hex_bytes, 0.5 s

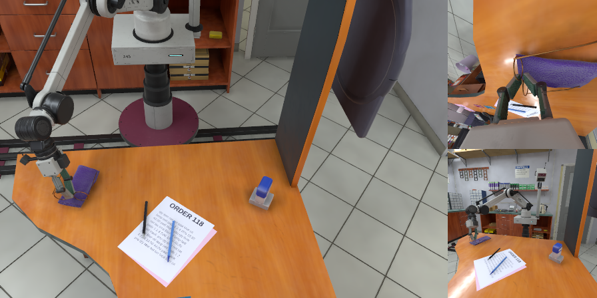R -425 1060 748, 30 91 -27, 5 27 96, 6. Base. Camera 1862, 5 73 68, 100 -7 0

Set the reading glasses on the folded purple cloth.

80580580D800800800AE2800800800
